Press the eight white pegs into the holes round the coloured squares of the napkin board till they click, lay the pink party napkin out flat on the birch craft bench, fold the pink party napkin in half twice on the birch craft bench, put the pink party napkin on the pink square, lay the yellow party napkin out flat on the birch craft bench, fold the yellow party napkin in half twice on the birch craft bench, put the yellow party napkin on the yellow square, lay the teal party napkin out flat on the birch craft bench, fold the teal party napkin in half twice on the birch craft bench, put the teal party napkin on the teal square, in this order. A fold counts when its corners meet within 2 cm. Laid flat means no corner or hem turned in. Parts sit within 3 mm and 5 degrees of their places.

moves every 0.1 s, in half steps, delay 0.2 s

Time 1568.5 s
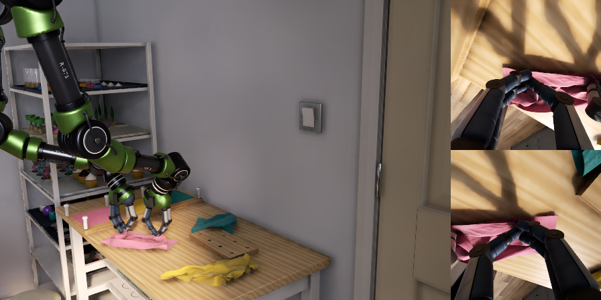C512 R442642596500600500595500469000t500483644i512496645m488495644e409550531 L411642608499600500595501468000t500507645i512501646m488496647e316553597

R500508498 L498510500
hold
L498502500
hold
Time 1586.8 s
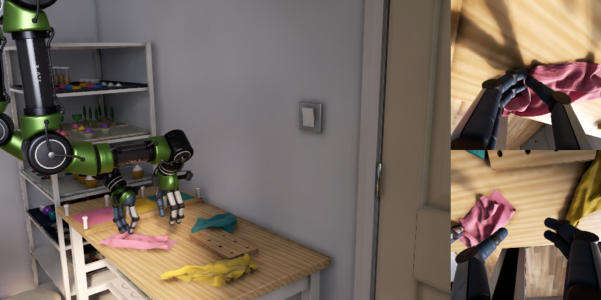C512 R454618570500600500560500420060t500461646i512538646m488537647e392553511 L414643609512599493588487455000t500506647i512495648m488494648e318553597

L498492500t500481490
hold
hold
Lm500515493
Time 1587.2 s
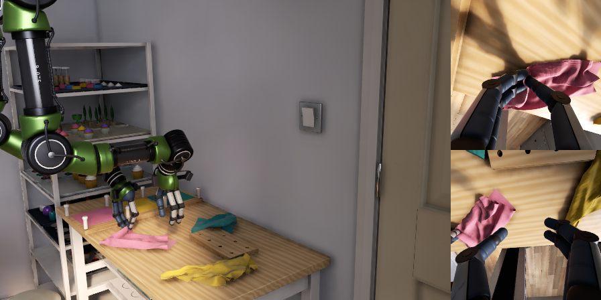C512 R454618570500600500560500420060t500461646i512538646m488537647e392553511 L414640609512599493588486455000t500506647i512495647m488495647e317553596

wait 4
L498498500
R498488498e500490500 L498488500e500490500
R498472498e500472500 L498472500e500472500
R498454500e500456500 L498456498e500456500
R498448500e502448500 L498448498e500448500
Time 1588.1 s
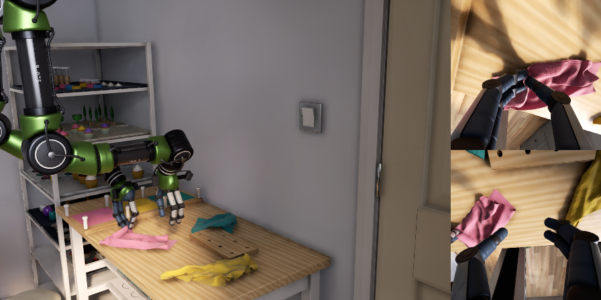C512 R454618570500600500560500420060t500461646i512538646m488537647e392553511 L414639609512599493588486455000t500506646i512495647m488495647e317552596

R498452500e502452500 L498452498e502452500
R498468500e502466500 L498468500e502466500
hold
hold
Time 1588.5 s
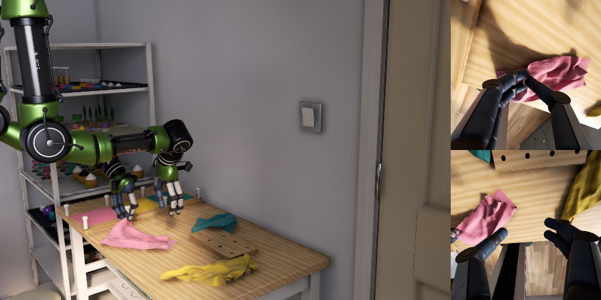C512 R454610570500600500560500420060t500461646i512538646m488537647e392545511 L414631609512599493588486455000t500506646i512495647m488495647e316545596

hold
hold
R498498498
hold
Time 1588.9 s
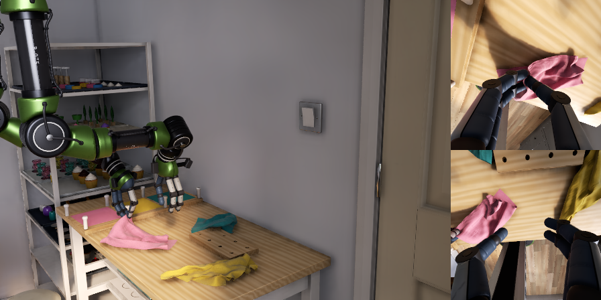C512 R454608571500600500560500420060t500461646i512538646m488537647e392543511 L414630609512599493588486455000t500506646i512495647m488495647e317543596

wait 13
R498498498503504505500t500505500i500495500m500496500 L500490498502502500500
R497498495504510509500t500509499i500493500m500493499 L500478498502504500500
R498498491507518514500t500503500i500497500m500497500 L503466496502506500500
R496498489511524518500t500509498i500493499m500493499 L503460496502508502500
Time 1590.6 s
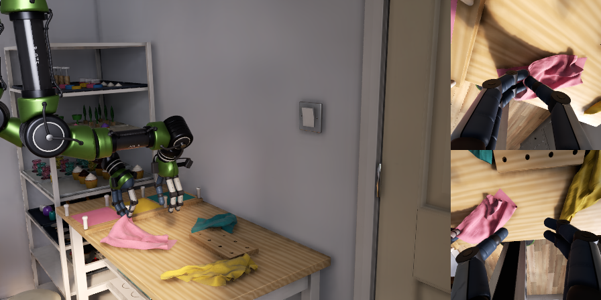C512 R454608570498600501559501419056t500463646i512536646m488536647e392543511 L415629609512599493588487455000t500506646i512495647m488495647e317543596

R496496487512526521500t500499500i500500501m500500501 L507454495504510503500
R494496487512526523500 L507452495504510503500
R494496487512526523500i500502500m500502500 L509450496504510503500
R495496485512528523500i500501500 L507452497503508505500
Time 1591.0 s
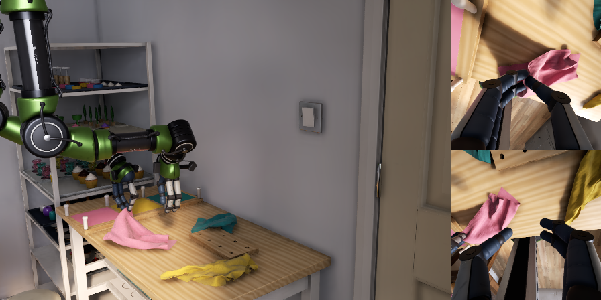C512 R454608569488599507547512412046t500469645i512532646m488531647e392543511 L415622608510599494586488450000t500506646i512495647m488495647e316542596

R496496487512528521500 L507452497503508505500
R494496487510526520500 L505452497504508503500
R494498487510526520500 L505452495504510503500
R493498486512526523500 L505452495502510502500
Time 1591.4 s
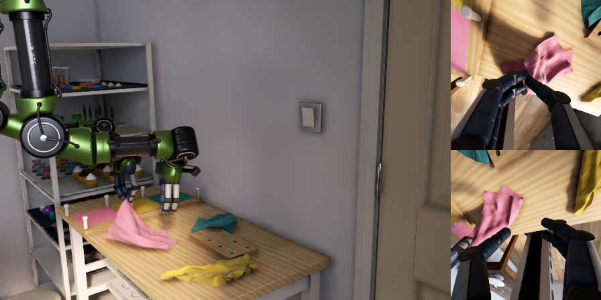C512 R453607567477596517530523407050t500466645i512533647m488533646e392543511 L417614608508600496584491446000t500506646i512495647m488495647e316543597

R493500486512528523500 L505452495501510504500
R494500489512528523500 L507452497503508505500
R492500488512526521500 L507446495504508503500
R492500490512526521500 L507442493502508502500
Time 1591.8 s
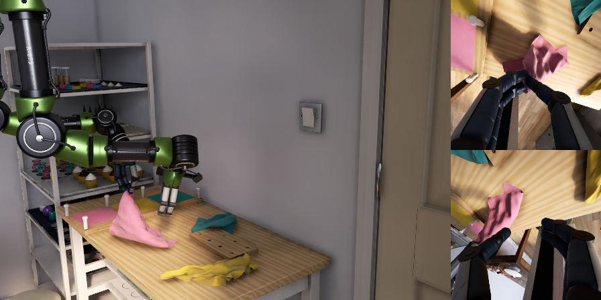C512 R452607565468591527512532406050t500466645i512533647m488533646e391543511 L418606607506600497580493441000t500506646i512495647m488495647e317543597

R492498488510526520500 L505434493502508502500
R492498490510526520500 L505430495502506502500
R491498492510526520500 L505428495502506502500
R491500494512526521500 L507428495502506502500
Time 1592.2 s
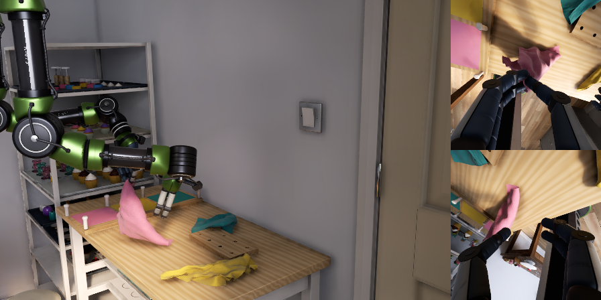C512 R451607563462584538493538408050t500466645i512533647m488533646e389543511 L419596606505600498578495437000t500506646i512496647m488495647e319543598

R489502494512526521500 L507428495502508502500
R489502492512526521500 L505428495502508502500
R489500492510526520500 L505428495
R489500494510526520500 L507426493500506502500
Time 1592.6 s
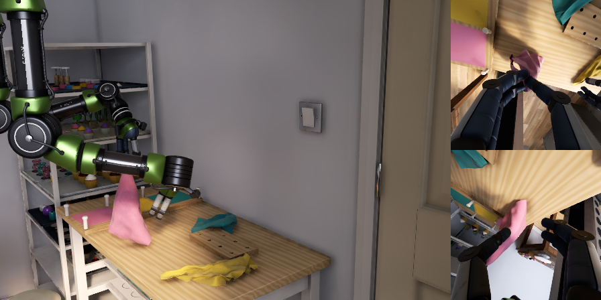C512 R450607563459577550474542413050t500466645i512533647m488533646e387543511 L421584606503600499575497434000t500506646i512496647m488495647e322543599

R487500493510526520500 L507426493502506502500
R487500493512526521500 L505428493501508504500
R487500493512526521500 L503428495501508504500
R487500493510524520500 L503428495
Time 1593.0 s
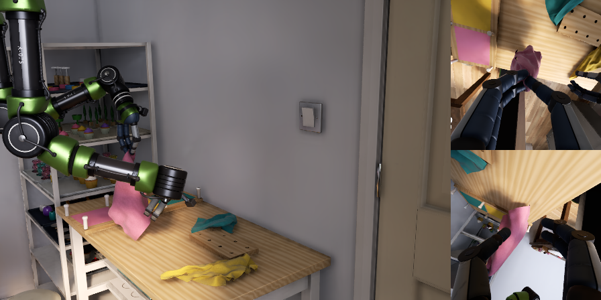C512 R448607562459568560456543421050t500466645i512533647m488533646e385543511 L422572605502600500573498432000t500506646i512496647m488495647e327543600

R491500494509520518500 L503436496500506502500
R493498496507516514500 L502450498
R495498497504510509500 L500470500
L500484500
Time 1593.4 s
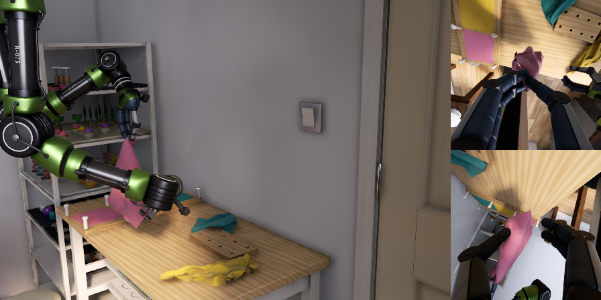C512 R447607561460559570441542431050t500466645i512533647m488533646e382542512 L423561604501600500570499429000t500506646i512496647m488495647e333543601

L498494500
L498498500502500500500
R498500500
hold
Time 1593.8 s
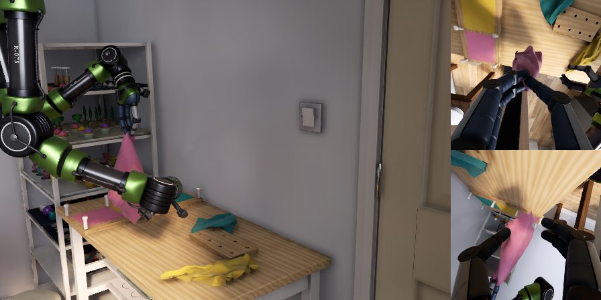C512 R446607561460557572438541433050t500466645i512533647m488533646e381542512 L423558604500600500570500429000t500506646i512496647m488495647e336543601

hold
hold
hold
hold
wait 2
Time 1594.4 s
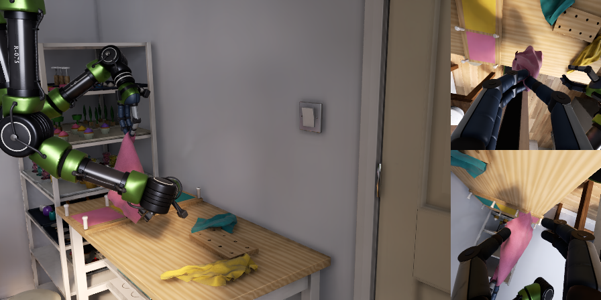C512 R446607561460557572438541433050t500466645i512533647m488533646e381542512 L423558604500600501570500429000t500506646i512496647m488495647e336543601

hold
hold
hold
hold
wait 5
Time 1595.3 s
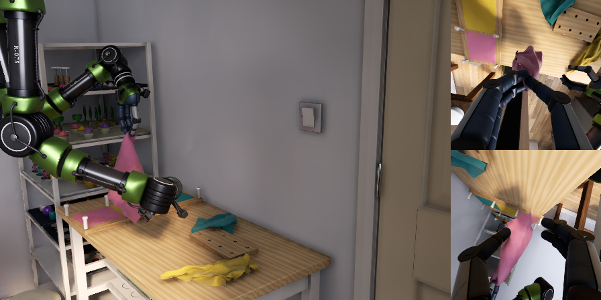C512 R446607561460557572438541433050t500466645i512533647m488533646e381542512 L423558604500600501570500429000t500506646i512496647m488495647e336543601

hold
hold
hold
hold
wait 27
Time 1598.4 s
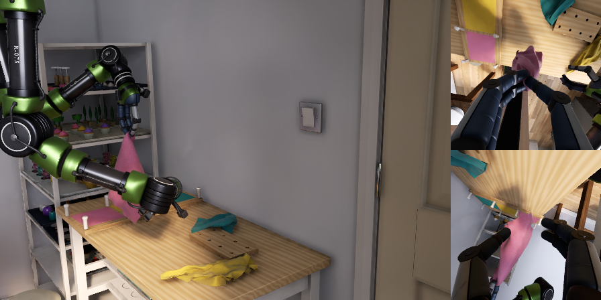C512 R446607561460557572438541433050t500466645i512533647m488533646e381542512 L423558604500600501570500429000t500506646i512496647m488495647e336543601

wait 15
R498500502t500496501i500503500m500504501 L498498498501504496500
R497500504501502504500t500495501i500505500m500505501 L499498496504510493500
R499502506503502507500t500495500m500505500 L497500493505514487500
R499502506502502509500 L498500491507518483500
R499502506502500509500 L496500491507520483500
R498504508502500509500 L496500491510522482500
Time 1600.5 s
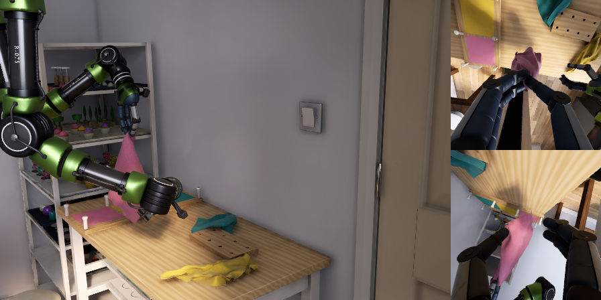C512 R446607561460556572437540434058t500462646i512537647m488537647e381542512 L424558604504600502567499426000t500506647i512496647m488495647e335543601

R500504508502502509500 L498500491510522482500
R500504508502502511500 L498500491510522482500
R500502508502502511500 L497500493508520481500
R500502508502502511500 L497500493508520481500
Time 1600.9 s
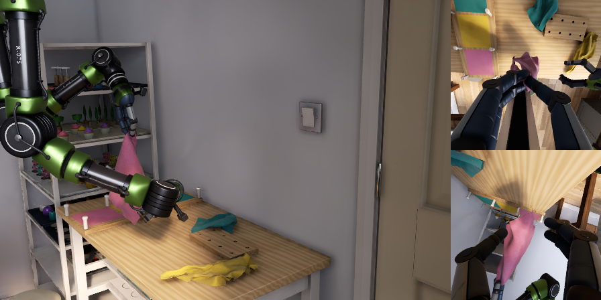C512 R446608563457553573434537434060t500461645i512538647m488538647e383543511 L424558602515599506557497418000t500506646i512496647m488495648e330543600

R500502508502502509500 L495500493508522481500
R498504508502502509500 L496500491510522482500
R498504508502500509500 L496500491510522482500
R500504508502500509500 L498500491510522482500
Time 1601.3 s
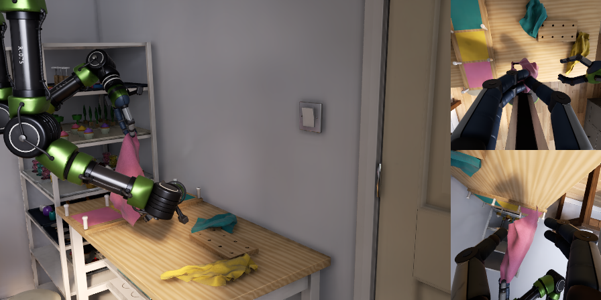C512 R447608564455549574431534436060t500461645i512538647m488538647e385543511 L424559601526596508546495412000t500506646i512496647m488495648e325543599

R500504508502502511500 L498500491508522481500
R500504508502502511500 L497500493508520481500
R498504508502502511500 L495500493508520481500
R498502510502502509500 L495500493510520482500
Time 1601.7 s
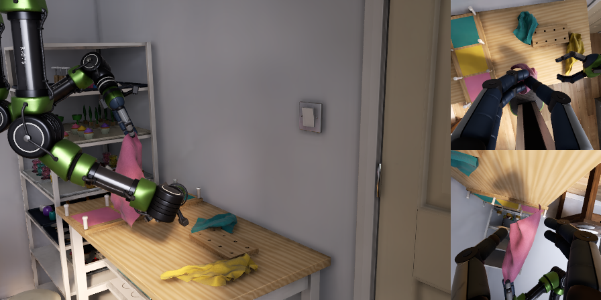C512 R447609566453546575429531436060t500461645i512538647m488538647e388543511 L424559600537592510534496406000t500506646i512496647m488495648e320543598

R498502510502502509500 L495500493510522482500i500514493
R498502510502502509500 L495500493507522483500
R498502510502500509500 L497498493503522482500
R496504509502500511500 L500498492501524484500
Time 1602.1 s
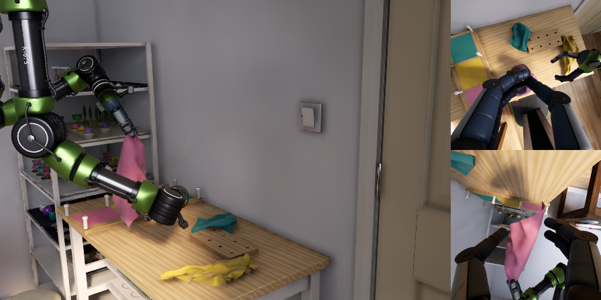C512 R447610568451542576427528438060t500461645i512538647m488538647e390543511 L424559599548587509522498403000t500506646i512496647m488494648e314542598

R498504510502502511500 L500500492499524484500
R498504510502502511500 L499500494497524483500
R498504510502502509500 L497502493497524483500
R498504510502502509500 L497502493497524483500
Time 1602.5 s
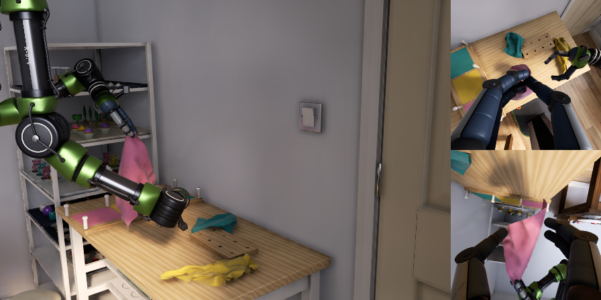C512 R447611569449538577425524438060t500461645i512538647m488538647e392543511 L424559598557582503509498400000t500506646i512496647m488494648e311542596

R496504509502502509500 L497502493497524485500
R498502510502502509500 L499500494497524485500
R496502509502500509500 L499500494495524485500
R498504512502500509500 L499500494497526483500
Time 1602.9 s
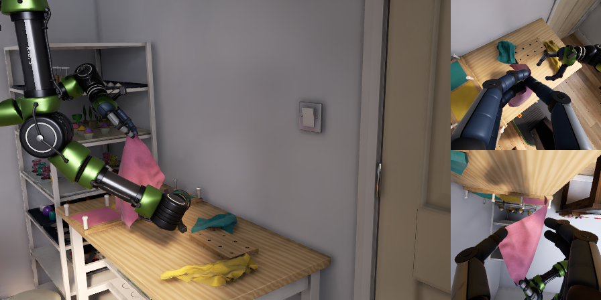C512 R447611571448534578423521439060t500461645i512538647m488538647e394543511 L425559597564576494494496400000t500505646i512496647m488494648e310542595

R498504512502502511500 L499500494497526483500
R498504512502502511500 L499502494497524483500
R496504511502502511500 L499502494497524485500
R496504511502502509500 L499502494497524485500
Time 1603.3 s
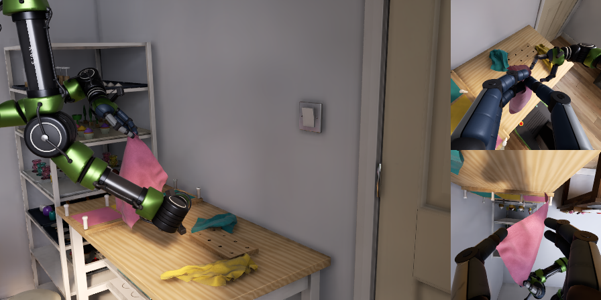C512 R446612573446530579422517440060t500461645i512538647m488538647e396543512 L425559595570570482480496402000t500505646i512496647m488494648e311542594

R496504509502502509500 L501500494497524483500
R496504509502502509500 L501500494497524483500
R496504509502500509500 L502500492497524483500
R496504511502500509500 L500500492497524485500
